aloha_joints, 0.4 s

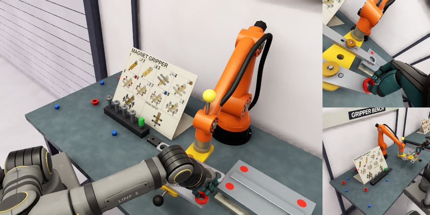R joints -77 -67 -82 94 -63 60 -7, 444 -295 180, 0 0 -100, 100 0 0, 14, tips 13 26 105, 18 52 105, 4 52 105. Torso joints 554. Base. Camera 123 -597 782, 42 68 -60, 86 -52 1
[-1.338, -1.177, -1.424, 1.636, -1.091, 1.044, -0.131, 0.17, 0.013, 0.026, 0.105, 0.018, 0.052, 0.105, 0.004, 0.052, 0.105, 0.554, 0.000, 0.000, 0.000]

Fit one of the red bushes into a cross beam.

[-1.332, -1.186, -1.440, 1.655, -1.102, 1.023, -0.128, 0.17, 0.013, 0.026, 0.104, 0.018, 0.052, 0.105, 0.004, 0.053, 0.106, 0.554, 0.000, 0.000, 0.000]
